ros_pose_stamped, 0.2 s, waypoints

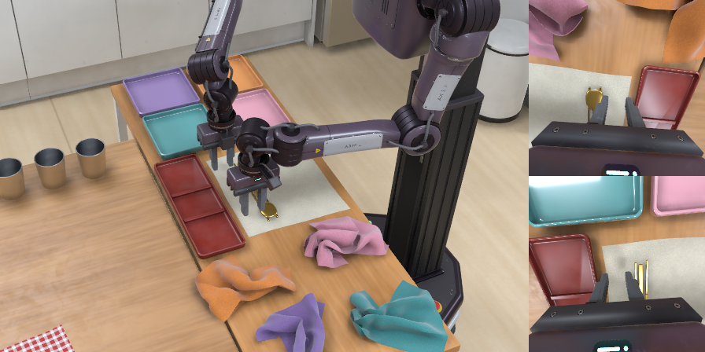R 463 -94 34, 0 0 -100, -100 2 0, 30. L 465 97 51, 0 0 -100, 100 1 0, 30. Base. Camera 1023 1300 1339, -33 -67 -67, -91 42 3
right_pose: {position: {x: 0.4627, y: -0.0937, z: 0.0344}, orientation: {x: 0.701, y: -0.713, z: -0.002, w: 0.002}}
right_gripper: {position: 0.0298}
left_pose: {position: {x: 0.4646, y: 0.0967, z: 0.0509}, orientation: {x: -0.702, y: -0.712, z: 0.001, w: 0.002}}
left_gripper: {position: 0.0304}
base: {forward: 0.0000, left: 0.0000, turn_left: 0.000}

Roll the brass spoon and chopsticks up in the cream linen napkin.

right_pose: {position: {x: 0.4671, y: -0.1013, z: 0.0228}, orientation: {x: 0.701, y: -0.713, z: 0.000, w: 0.002}}
left_pose: {position: {x: 0.4662, y: 0.0877, z: 0.0260}, orientation: {x: -0.714, y: -0.700, z: 0.001, w: 0.003}}
base: {forward: 0.0006, left: 0.0007, turn_left: 0.000}
